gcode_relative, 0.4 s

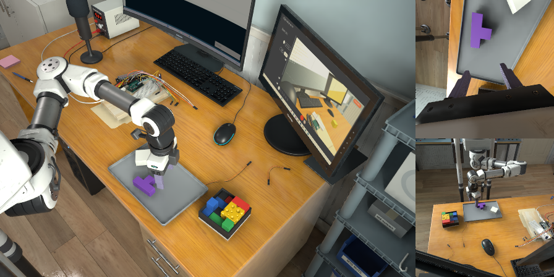R 557 -94 851, 0 0 -100, 89 45 0, 66. Base. Camera 183 -597 1661, 51 46 -73, 68 -73 2

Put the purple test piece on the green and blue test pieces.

G91 G1 X-16.8 Y50.1 Z-2.3 A0.3 B0.0 C-15.5 S66.0
